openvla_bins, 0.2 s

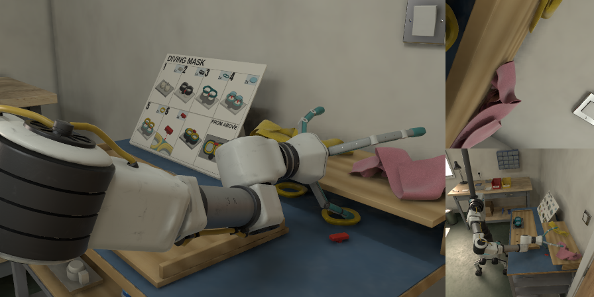R 266 8 851, 80 -6 59, 9 -97 -22, 175, tips 0 -125 183, 108 62 182, -107 62 182. Base. Camera 380, 1 -96 -28

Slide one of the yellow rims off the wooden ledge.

129 128 126 128 128 128 255 128 128 128 128 128 128 128 128 128 128 128 128
